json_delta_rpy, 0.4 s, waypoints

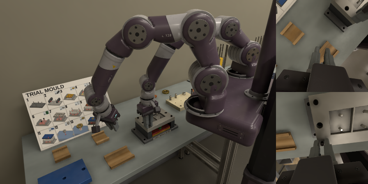R 332 173 98, 0 0 -100, -19 -98 0, 15. L 393 335 149, 12 -39 -91, -96 -30 0, 14. Base. Camera -158 729 644, 63 -64 -44, -73 -68 -5

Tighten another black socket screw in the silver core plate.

{"right": {"position": {"x": 0.4, "y": 0.2, "z": 0.1}, "rotation": {"roll": 0.0, "pitch": 0.1, "yaw": 51.7}}, "left": {"position": {"x": -0.1, "y": 0.1, "z": -0.1}}, "base": {"forward": 0.1, "left": -0.2, "turn_left": 0.0}}
